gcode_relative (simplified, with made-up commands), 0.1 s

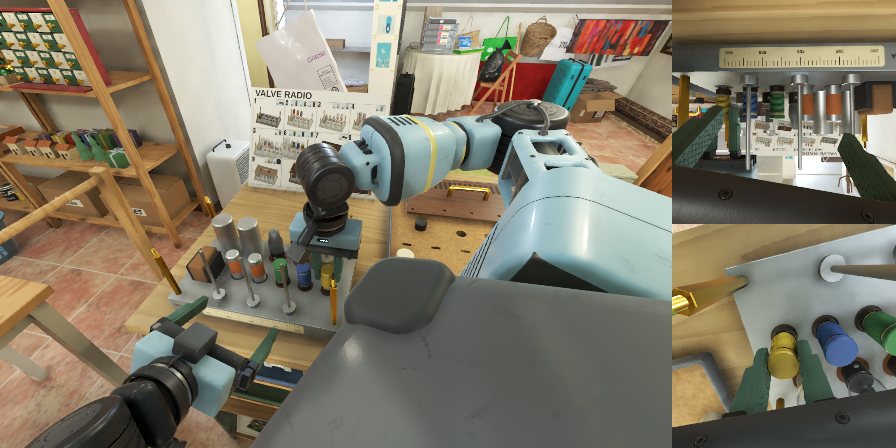R 365 -341 929, -1 0 -100, 92 40 -1, 26. L 411 -170 955, 33 -83 -45, 94 26 20, 110. Base. Head -55 40. Camera 157 -70 1335, 44 -63 -64, -82 -57 0

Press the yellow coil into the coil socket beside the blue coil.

T1 G91 G1 X0.1 Y-0.1 Z-1.6 A0.0 B0.0 C0.0 S19.3
